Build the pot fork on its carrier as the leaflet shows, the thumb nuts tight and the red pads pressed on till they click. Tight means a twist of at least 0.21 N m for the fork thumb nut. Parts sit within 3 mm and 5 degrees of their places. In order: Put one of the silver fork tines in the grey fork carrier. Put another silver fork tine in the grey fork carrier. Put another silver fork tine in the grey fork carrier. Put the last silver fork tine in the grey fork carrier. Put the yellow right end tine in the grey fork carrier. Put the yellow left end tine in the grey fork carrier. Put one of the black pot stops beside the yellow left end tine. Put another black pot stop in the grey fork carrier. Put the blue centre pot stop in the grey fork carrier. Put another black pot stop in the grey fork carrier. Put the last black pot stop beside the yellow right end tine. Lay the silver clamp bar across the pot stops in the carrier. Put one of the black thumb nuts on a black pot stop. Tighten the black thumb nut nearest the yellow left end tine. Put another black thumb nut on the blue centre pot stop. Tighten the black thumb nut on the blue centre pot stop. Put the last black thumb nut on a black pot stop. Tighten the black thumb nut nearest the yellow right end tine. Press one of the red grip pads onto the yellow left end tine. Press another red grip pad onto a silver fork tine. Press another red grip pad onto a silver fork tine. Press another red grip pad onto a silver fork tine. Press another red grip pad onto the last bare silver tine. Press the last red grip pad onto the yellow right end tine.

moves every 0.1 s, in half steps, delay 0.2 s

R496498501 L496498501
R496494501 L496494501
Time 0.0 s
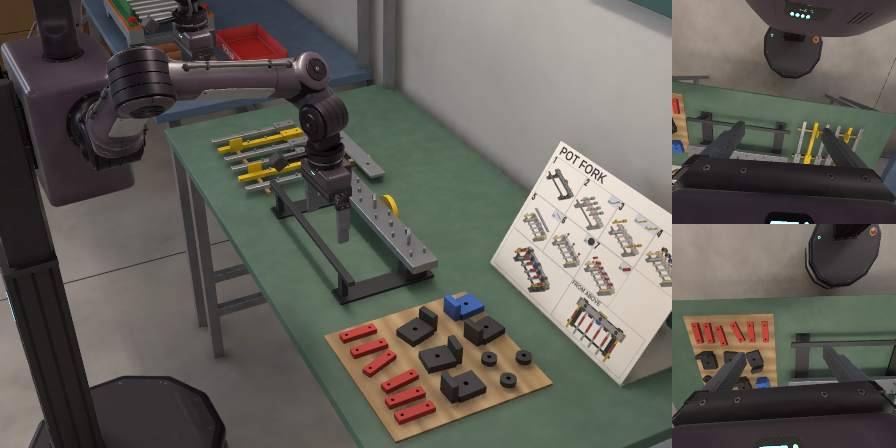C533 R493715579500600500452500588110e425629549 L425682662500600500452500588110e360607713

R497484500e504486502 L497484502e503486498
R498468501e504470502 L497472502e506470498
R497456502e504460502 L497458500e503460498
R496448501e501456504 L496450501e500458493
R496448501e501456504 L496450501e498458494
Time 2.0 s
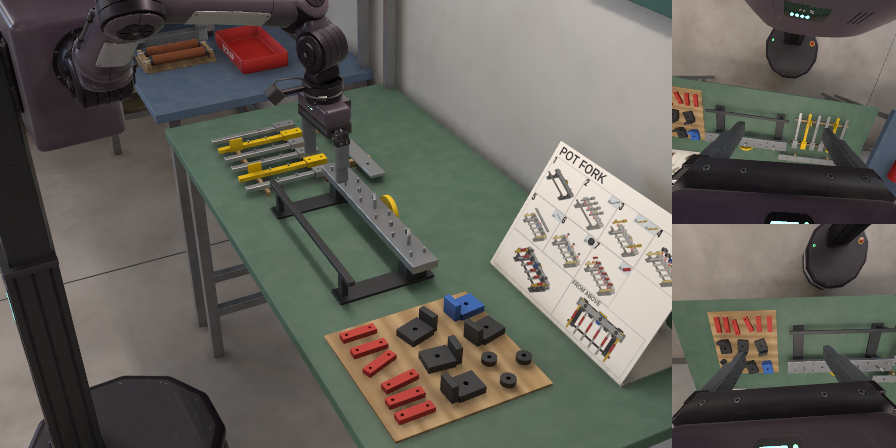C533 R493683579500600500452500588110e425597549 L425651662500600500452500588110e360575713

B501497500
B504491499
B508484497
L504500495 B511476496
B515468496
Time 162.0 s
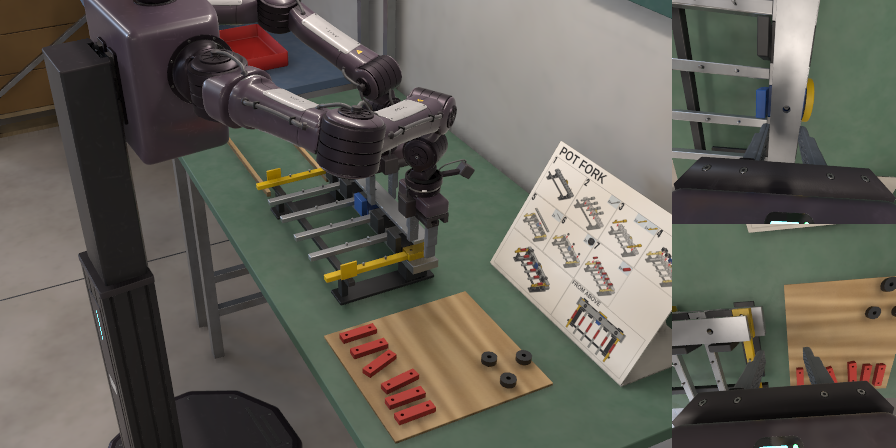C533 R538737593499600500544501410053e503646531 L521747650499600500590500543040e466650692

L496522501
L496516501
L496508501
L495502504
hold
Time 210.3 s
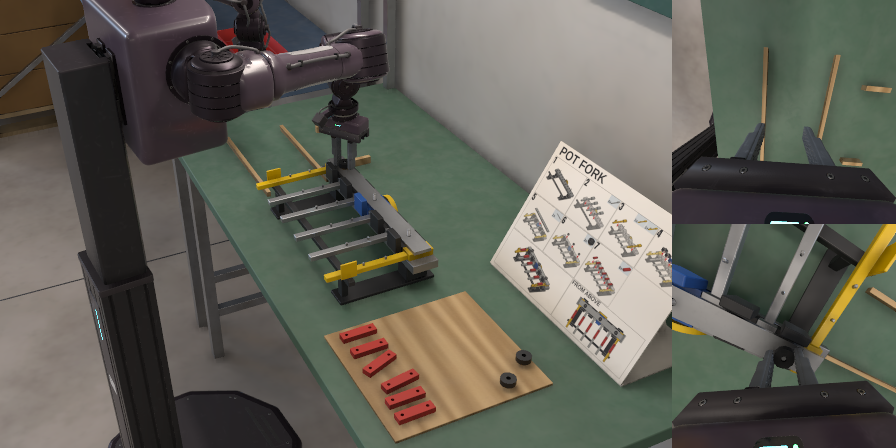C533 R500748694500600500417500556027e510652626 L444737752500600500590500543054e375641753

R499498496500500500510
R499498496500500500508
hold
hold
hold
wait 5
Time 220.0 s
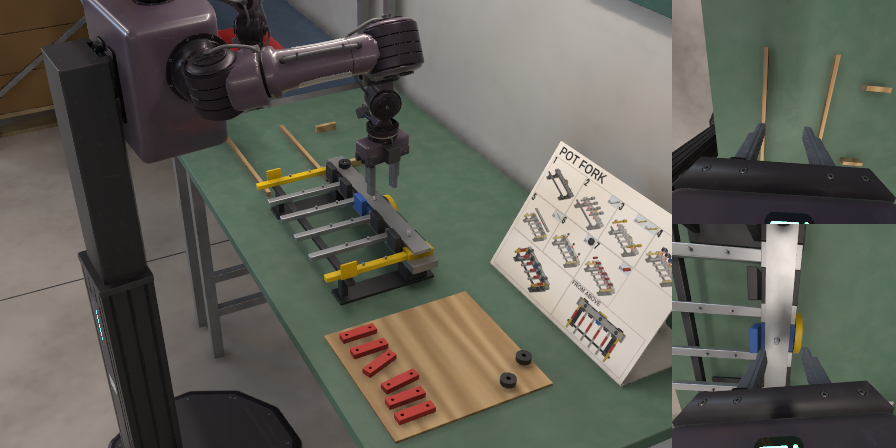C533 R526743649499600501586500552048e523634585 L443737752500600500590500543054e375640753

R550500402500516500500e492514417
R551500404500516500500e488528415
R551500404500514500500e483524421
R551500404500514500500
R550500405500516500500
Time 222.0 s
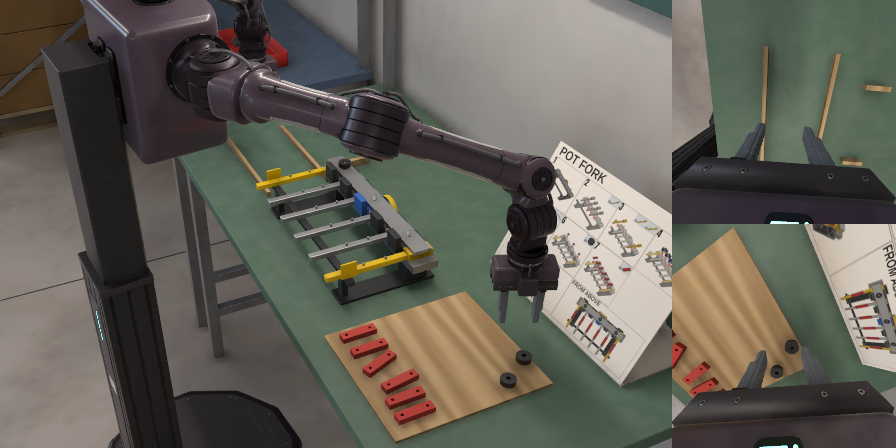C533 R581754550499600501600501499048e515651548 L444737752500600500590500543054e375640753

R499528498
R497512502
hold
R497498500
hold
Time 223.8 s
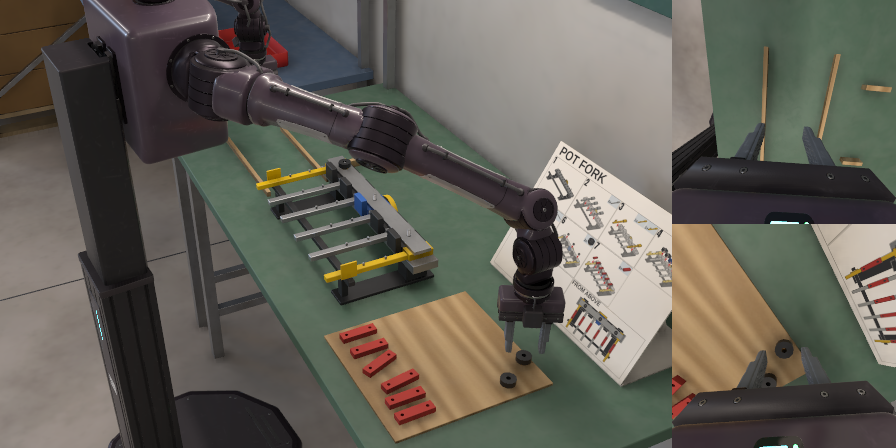C533 R583764548500600500599500487048e516656552 L444737752500600500590500543054e375640753

R498528501500528500500
R498522501500516500500
R497514502499506498460
R496504501499502498460
R496498498500500500460
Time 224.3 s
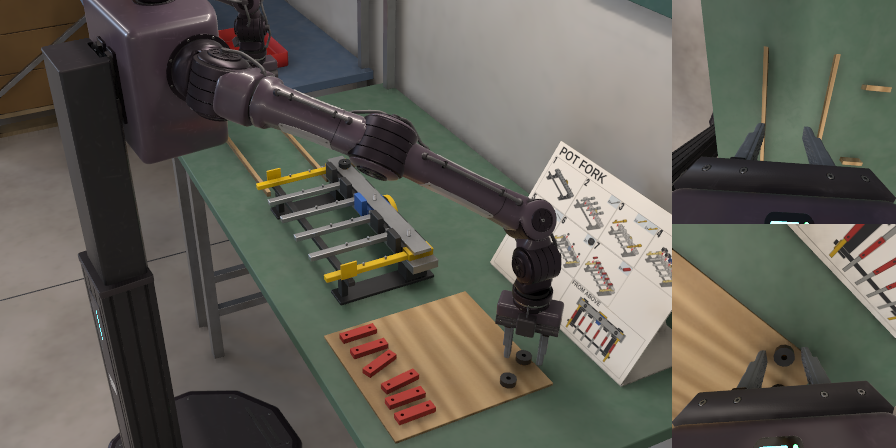C533 R583770548500600500594500465048e517662555 L444737752500600500590500543054e375640753

hold
R496498501500500500460
hold
hold
hold
R494492505500496500500
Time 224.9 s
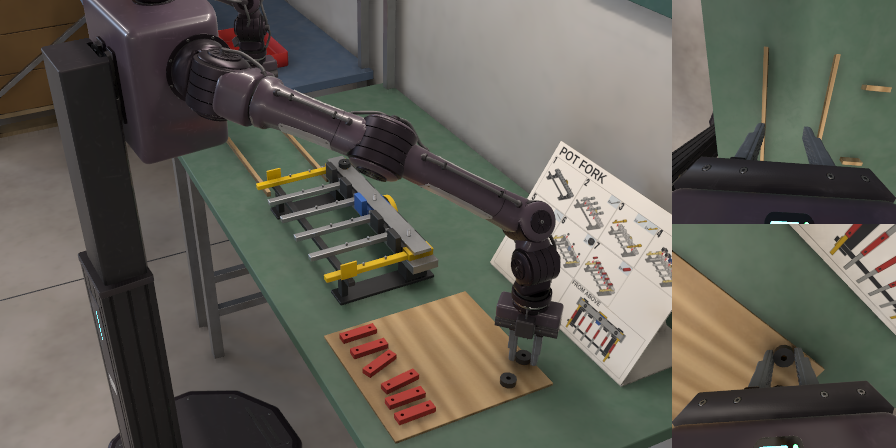C533 R583770548500600500594500465029e517662556 L444737752500600500590500543054e375640753

R488482514500494500500
R477460534500486500500
R464436553500476500500
R454414573500466500500
R443404585500460500500
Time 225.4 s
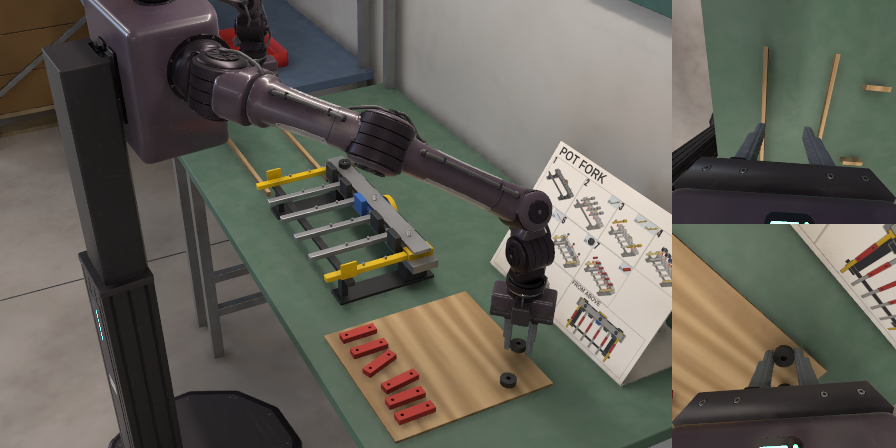C533 R579762555500600500597500476029e514653547 L444737752500600500590500543054e375640753

R441412592501456502500
R442430594500456503500e494468492
R444456593500456503500
R444478593498456501500
R442494594500458500500
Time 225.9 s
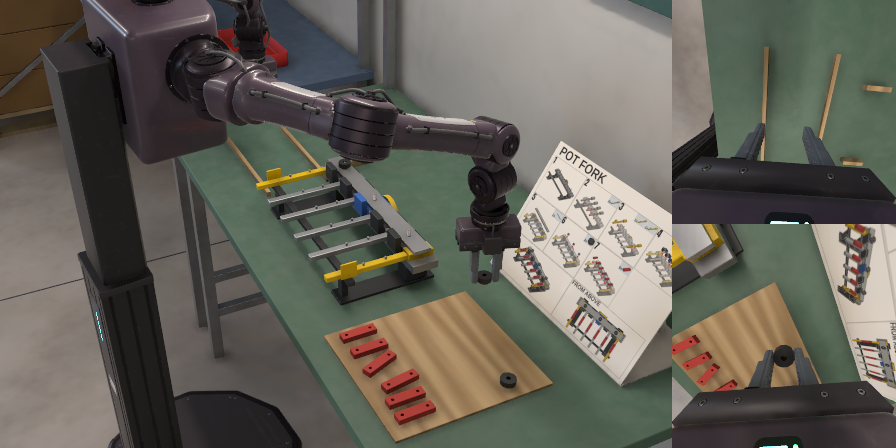C533 R564742580501600500599499516029e509643539 L443737752500600500590500543054e375640753

R442498594501458502500
R441500592501456502500
R442498591500456500500e527490547
R442498591500458500500e529488558
R444498593501458502500
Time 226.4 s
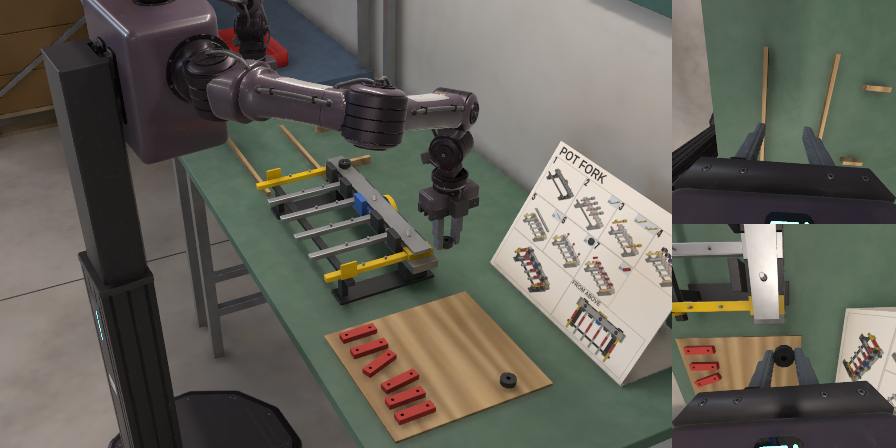C533 R548741606501600500583500555029e514642547 L444737752500600500590500543054e375641753

R444500593501456502500
R444500590500456500500
R442498591500456500500
R442498591502458499500
R445500591502458499500
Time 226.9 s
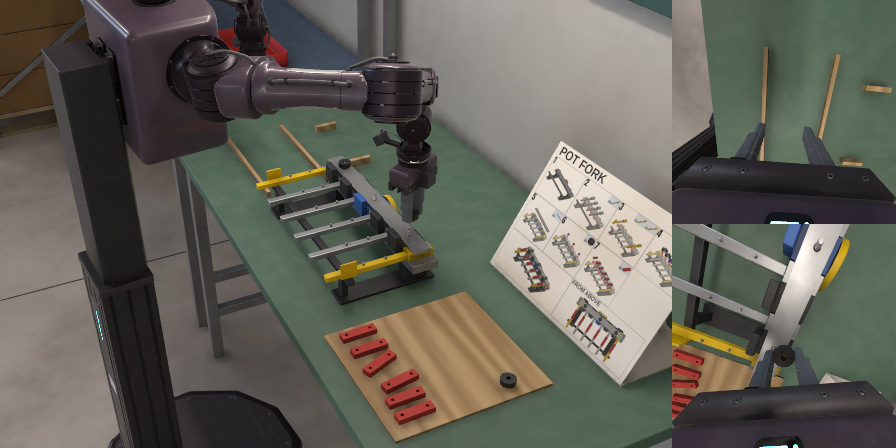C533 R531741634500600499550500587029e521640566 L444737752500600500590500543054e375641753

R446500589501458502500e508494593
R450498581501462502500
R458498565500468500500
R472504543500478500500
R484508522500488500500
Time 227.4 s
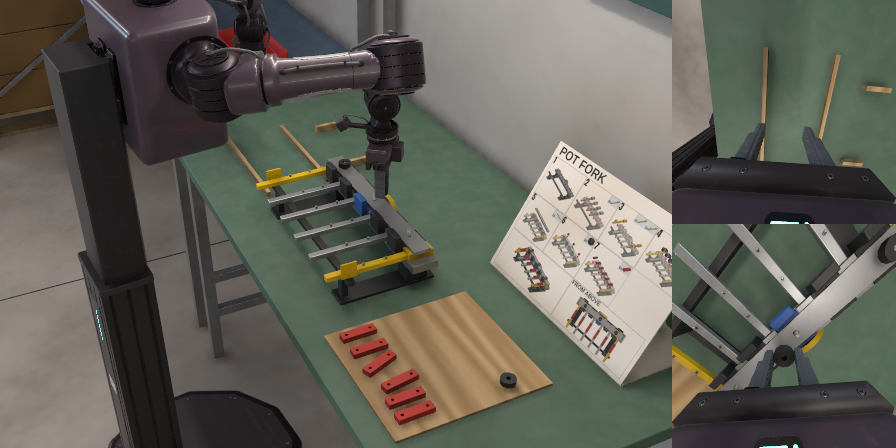C533 R519741655500600499519501598029e523639589 L443737752500600500590500543054e375641753

R495508506
R497504500503498500500
hold
hold
hold
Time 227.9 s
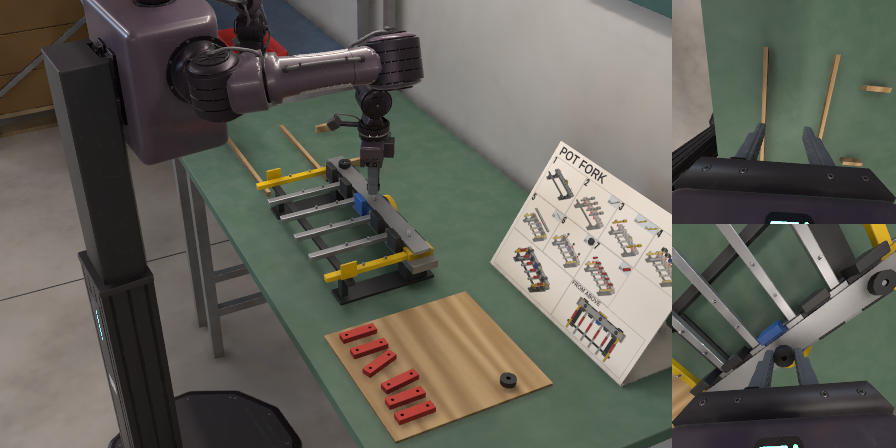C533 R517743658500600500513500599029e523640592 L444737752500600500590500543054e375641753

hold
R500498497
R503500493
hold
hold
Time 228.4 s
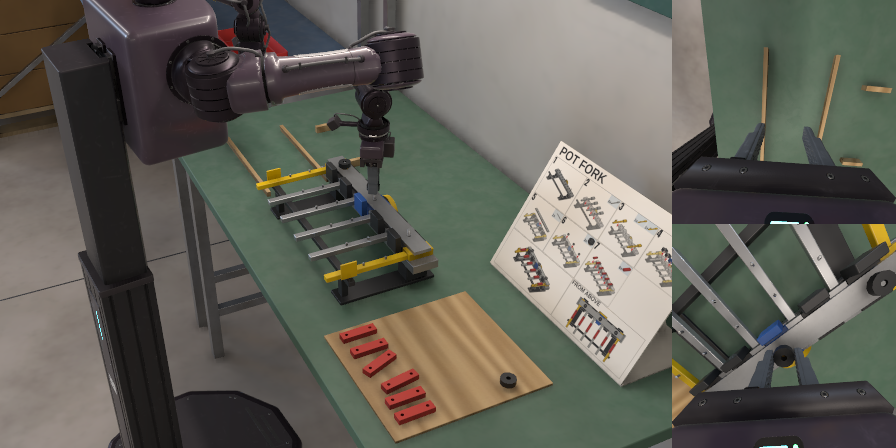C533 R517743658500600500513500599029e523640592 L443737752500600500590500543054e375641753

hold
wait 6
R500498497
hold
R502500499
R502504499499500498500
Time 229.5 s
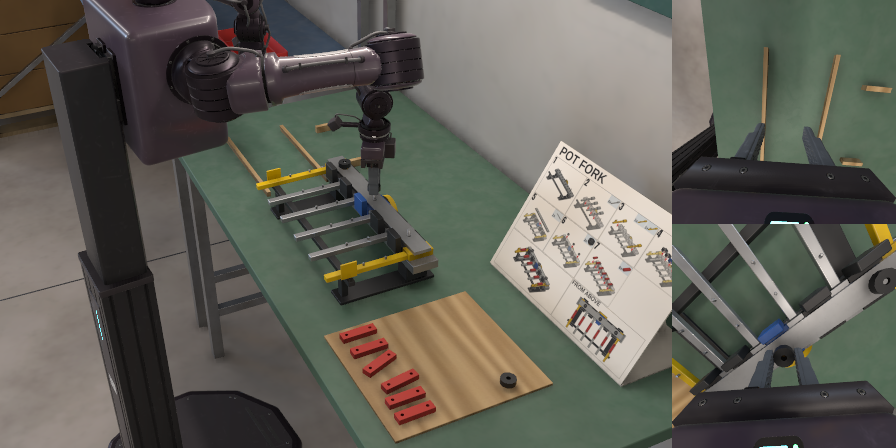C533 R517743658500600500513500599029e523640592 L443737752500600500590500543054e375641753

R499510498
R499514498
R500514497
R499510496
R498506497
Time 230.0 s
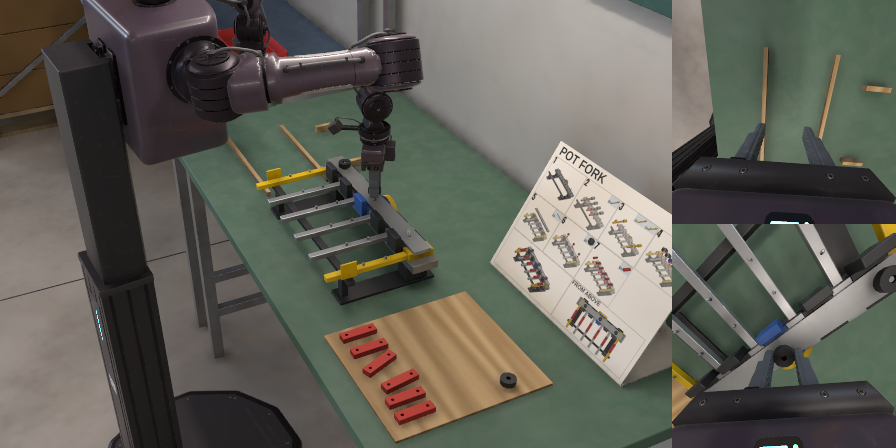C533 R517746658501600499513500599029e523642593 L443737752500600500590500543054e375641753

hold
hold
R499500498500524500500
R499500498500550500500
R499500498500576500500
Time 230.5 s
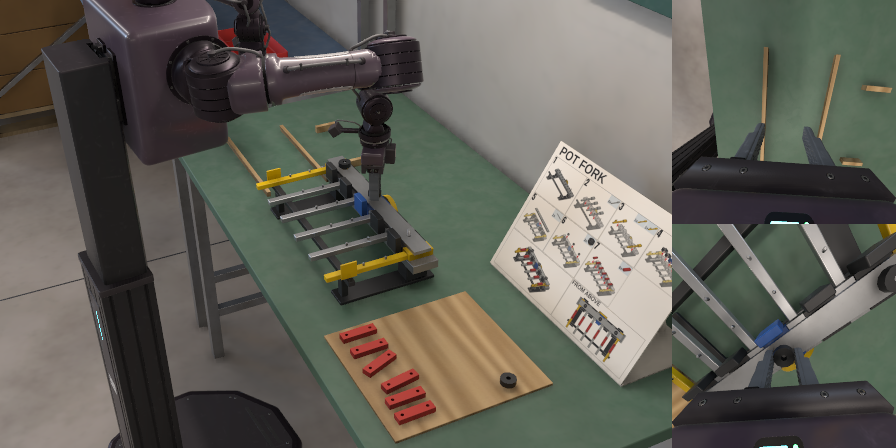C533 R517747658501600499520500598029e523643593 L444737752500600500590500543054e375641753

R499500498500596500500
R499500498502604499500
R500500500502604499500
R500500500502604499500
R500500500502606499500
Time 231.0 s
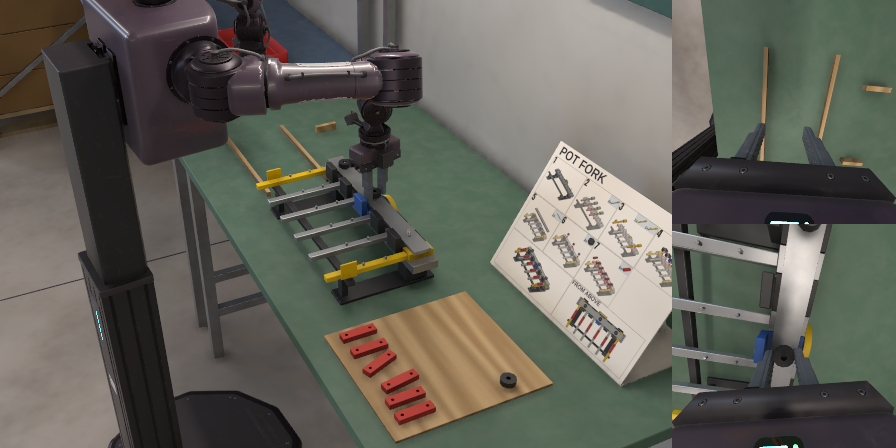C533 R517747658500600499588500548029e523649591 L443737752500600500590500543054e375641753

R500500500502606499500e500502503
R500500500502606499500
R503500500500604497500e500496503
R503500500500604497500e500494503
R503500500500606497500
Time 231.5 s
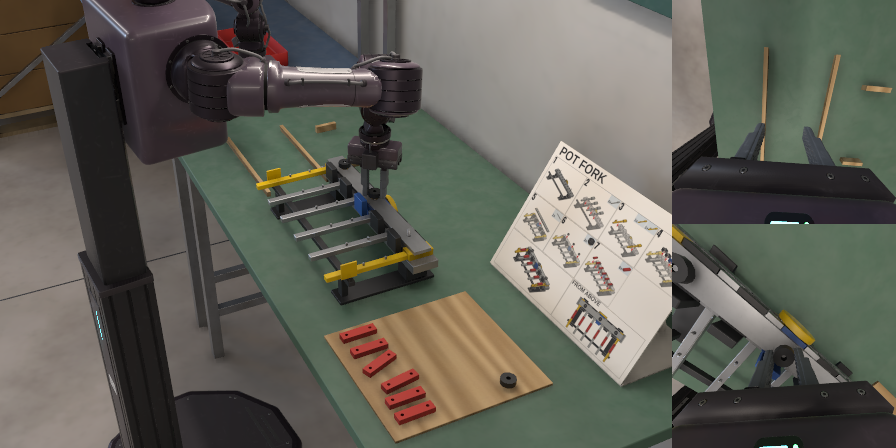C533 R517747658499600499587500451029e523651590 L443737752500600500590500543054e375640753

R503500500500606497500e500502503
R503500498500606497500e500496507
R503500498500604497500e500494507
R503498498500604497500e500496507
R503498498499606498500
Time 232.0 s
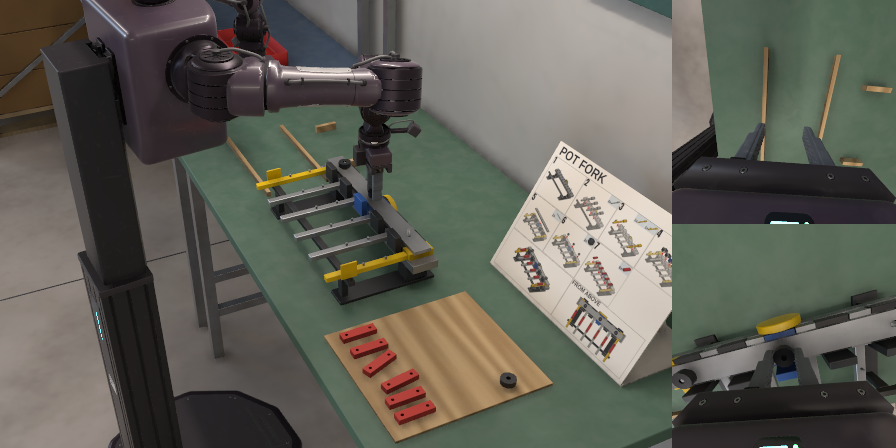C533 R517747658499600500506500400029e523651590 L443737752500600500590500543054e375641753

R503498498499606498500e499500506
R503498498499604498500
R502498496499604498500e499502506
R502498496499606498500e500496503
R502498496499606498500e500498503
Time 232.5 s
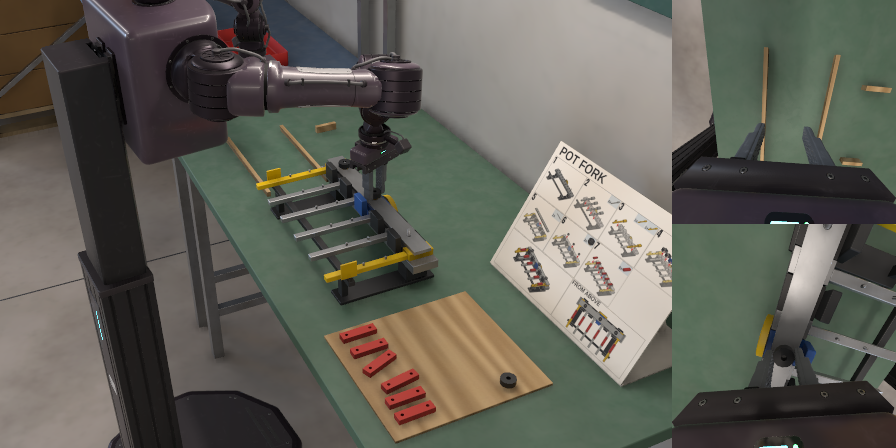C533 R517747658500600500419500441029e523652590 L443737752500600500590500543054e375640753

R502498496499604498500e500496510
R502498496499604498500
R502498496500602497500e500496503
R499498496500584497500
R499498496499560498510e500500503
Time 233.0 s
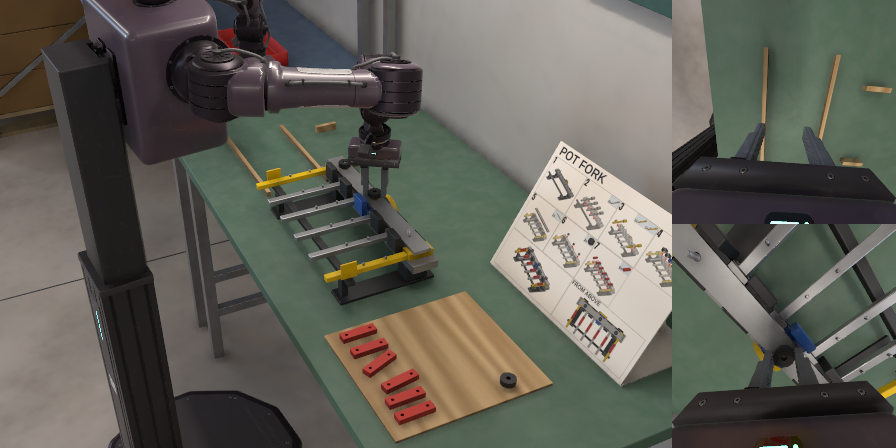C533 R517747659500600500407500536029e523651590 L443737752500600500590500543054e375640753

R499498496500532500507
hold
R499498496499502498500
R500498497500498500500
R499490498500486500500
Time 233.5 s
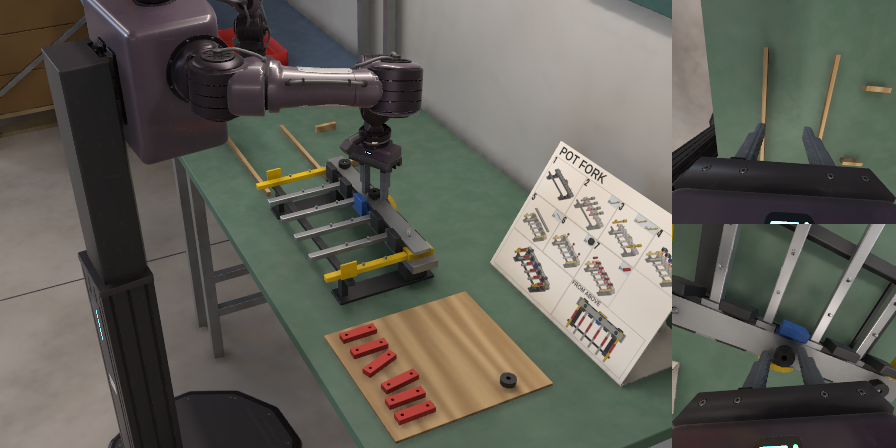C533 R517747658500600499421501561036e523652590 L443737752500600500590500543054e375640753

R499482498500472500500
R499486498500450500500
R499494498500428500500e500480510
R498498497500410500500
R499498496500398500500
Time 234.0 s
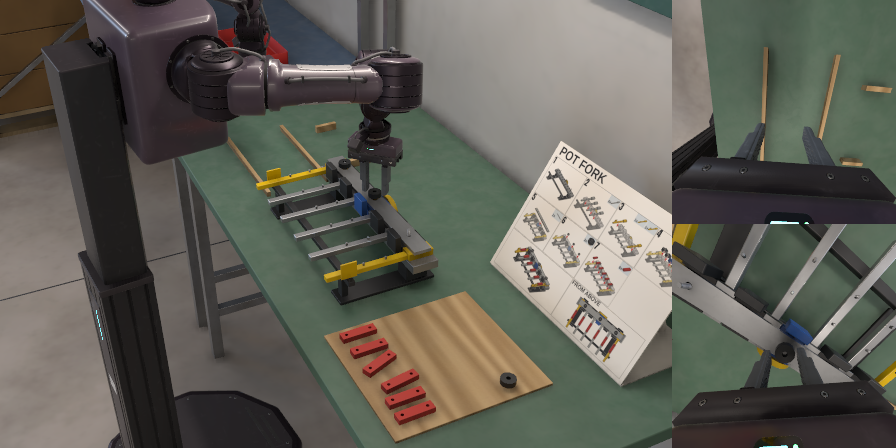C533 R517744658500600499404500528036e523648590 L443737752500600500590500543054e375641753

R499500496501394502500e499476508
R500500497500392500500
R500498497500392500500
R499498498500392500500
R499498498500392500500e496472515
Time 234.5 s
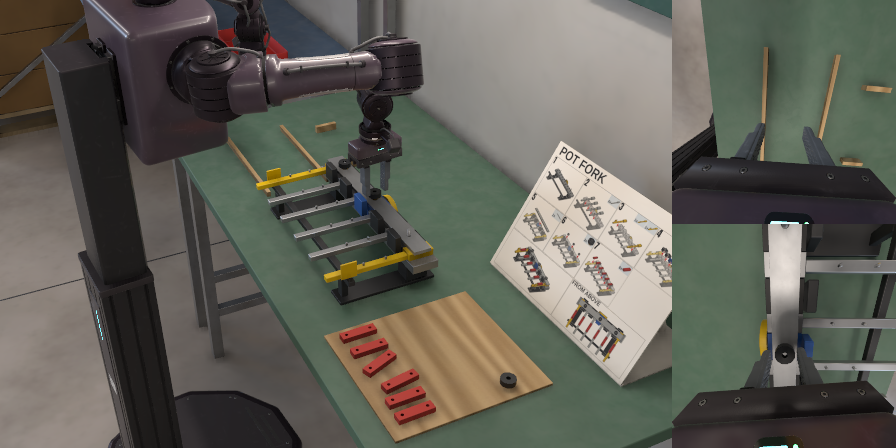C533 R517744658500600500426500433036e523642592 L443737752500600500590500543054e375641753

R499498496500392500500
R499498496500392500500
R498500497500392500500e492474520
R499498498500392500500
R499498498500392500500
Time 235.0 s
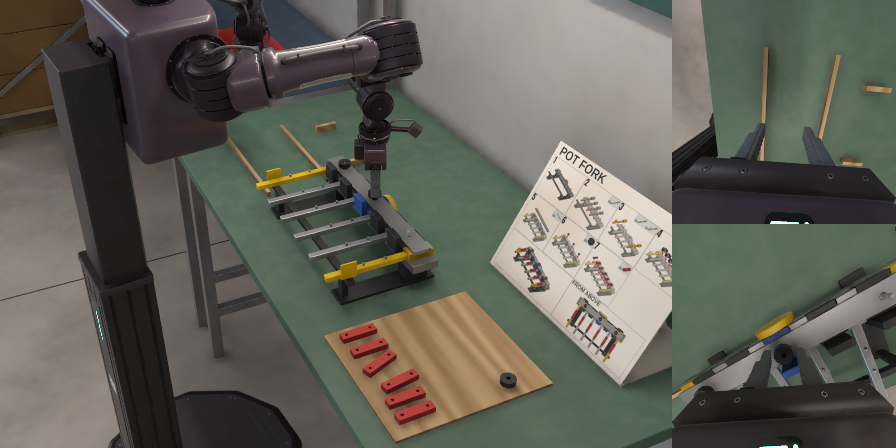C533 R517744658500600500530500405036e522634596 L443737752500600500590500543054e375640753

R499498498500392500500e495490514
R500498497500392500500e497496510
R499500496500392500500e499502506
R499500496500392500500e501506502
R499498496498392501500e501506502
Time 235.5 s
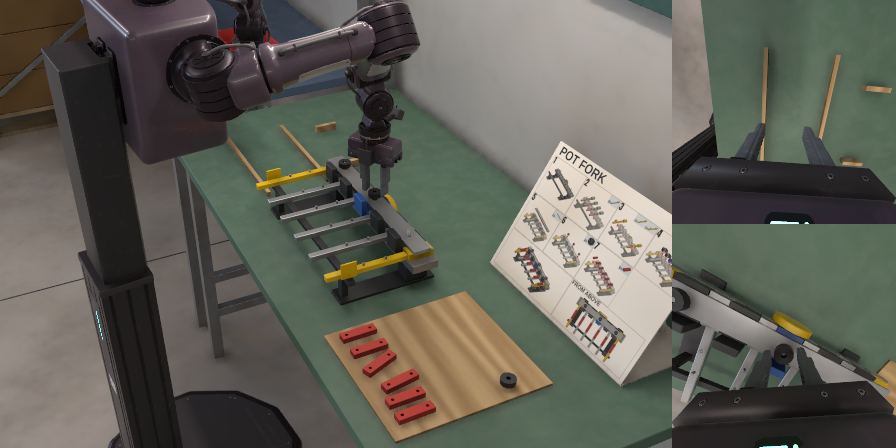C533 R517744658501600500595499467036e520630598 L443737752500600500590500543054e375640753

R499498498498392501500e501506502
R497500500501392502500
R499500498501392502500e500500503
R499498496500392500500e500500503
R499498496500394500500e500502503
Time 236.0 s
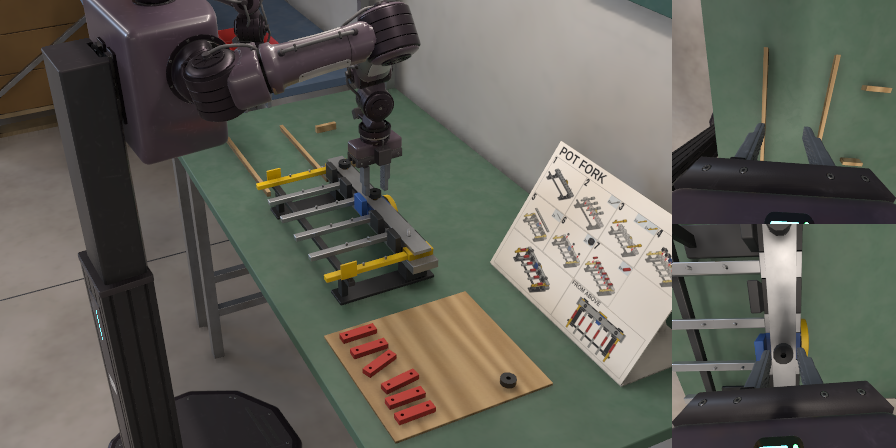C533 R517744659500600500569500572036e520631598 L443737752500600500590500543054e375640753

R500498497500410500500
R500498497500432500500
R499498498500462500500
R498500497
hold
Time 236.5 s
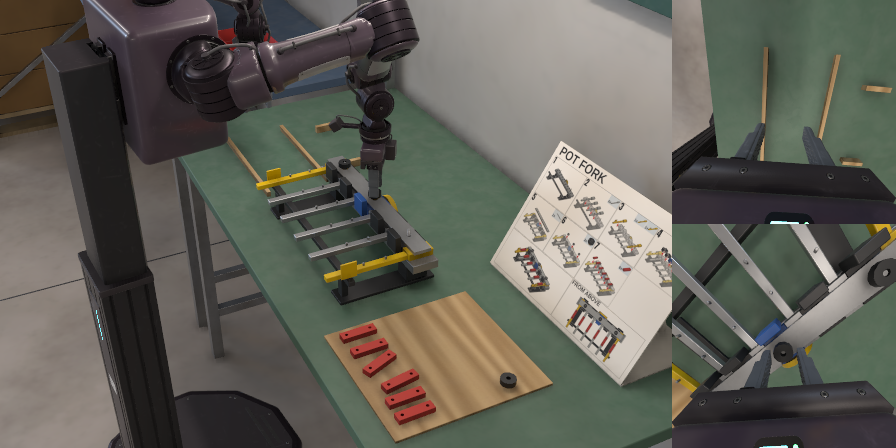C533 R517744658500600500514500599036e520629599 L443737752500600500590500543054e375641753

hold
hold
R499506496
R500512497
R499512498
R499508498
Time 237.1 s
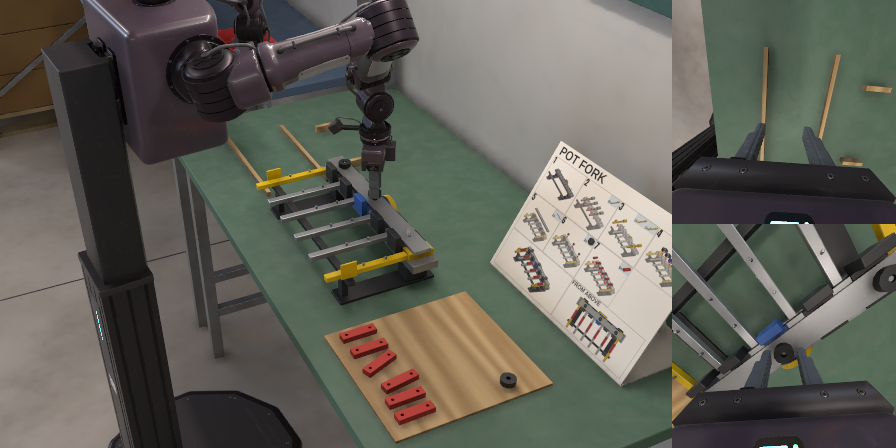C533 R517746658500600500514500599036e520629599 L443737752500600500590500543054e375641753

hold
R499500496
R499500496500500500464
hold
hold
hold
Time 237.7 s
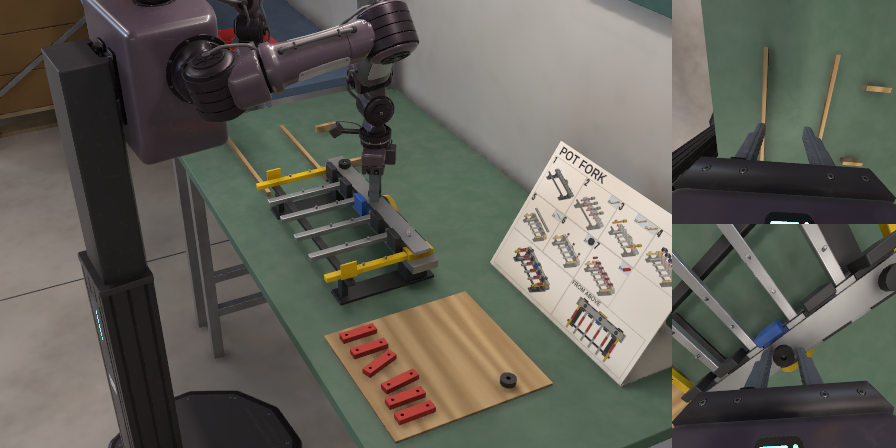C533 R517747658500600500514500599030e520630600 L443737752500600500590500543054e375641753

R499498498500504500500
R499498498500522500500
R499498498500548500500
R499498498502574499500
R499498498502594499500
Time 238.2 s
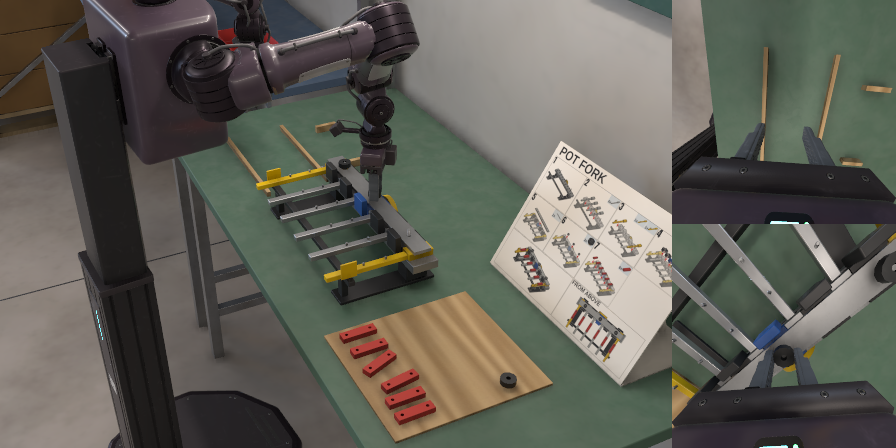C533 R517747658500600499532501595028e520632599 L444737752500600500590500543054e375641753

R499498498500604500500
R499498498502604499500
R500498500502604499500
R500498500502606499500
R500498500502606499500
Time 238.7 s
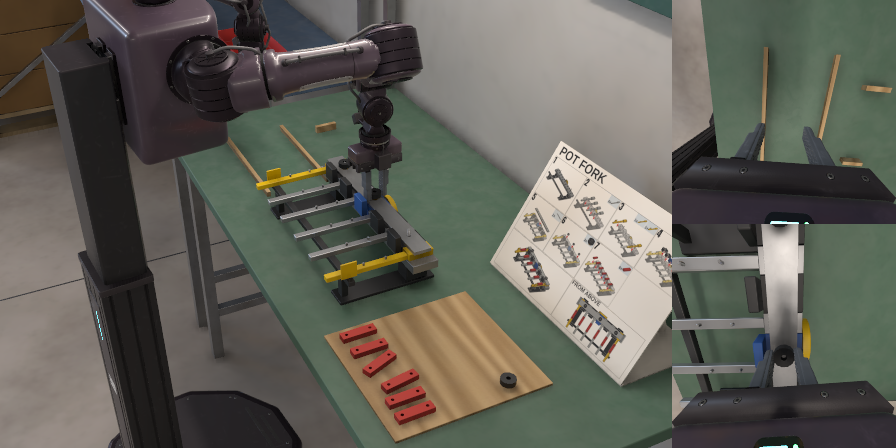C533 R517747658500600499596500529028e522640595 L443737752500600500590500543054e375641753

R503498500502604499500e503522493 Le508500501
R503498500502604499500
R503498500500606497500
R503498500500604497500
R504498499500604497500
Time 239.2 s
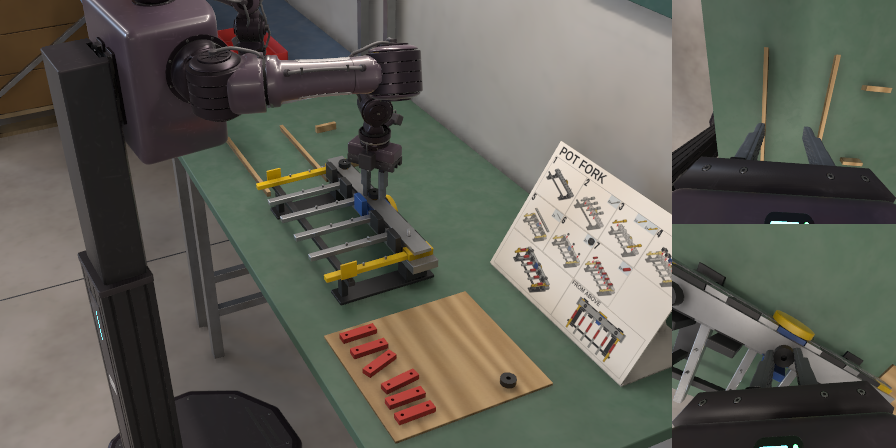C533 R517747658499600499576500435027e523647592 L443737752500600500590500543054e375641753

R504498499500606497500e499520496
R504498499500606497500
R504498499500604497500e500500503
R505498496499604496500
R505498496498604497500e500502503
